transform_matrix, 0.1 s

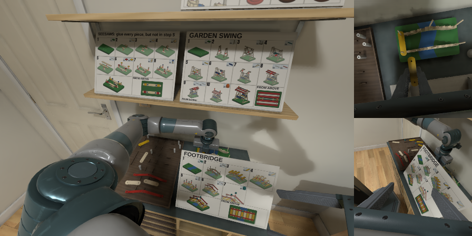R 392 -61 344, -1 71 -71, 100 1 0, 113. L 585 265 102, 12 6 -99, 49 -87 0, 21. Base. Head 42 36. Camera 120 59 747, 60 54 -59, 67 -74 0
right matrix: -0.003 1.000 -0.008 0.392 0.708 0.008 0.706 -0.061 0.706 -0.003 -0.708 0.344; gripper: 0.113
left matrix: 0.864 0.490 0.121 0.585 0.485 -0.872 0.065 0.265 0.137 0.003 -0.991 0.102; gripper: 0.021
base: 0.000 0.000 0.000
head: 0.732 0.629

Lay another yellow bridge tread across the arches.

right matrix: -0.003 1.000 -0.008 0.393 0.708 0.008 0.706 -0.061 0.706 -0.004 -0.708 0.344
left matrix: 0.860 0.497 0.120 0.614 0.492 -0.868 0.065 0.218 0.136 0.003 -0.991 0.103; gripper: 0.015
